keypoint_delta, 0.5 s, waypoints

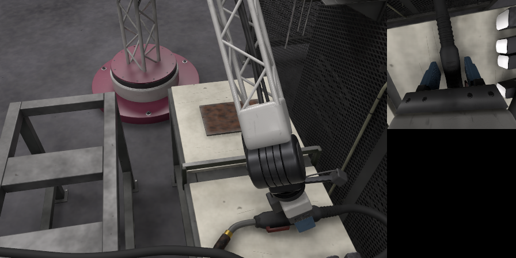R 233 700 401, 42 90 -6, 15 -14 -98, 52. Camera 736, 0 73 68, 100 0 0

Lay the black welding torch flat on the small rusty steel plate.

R500500500507493449492507550
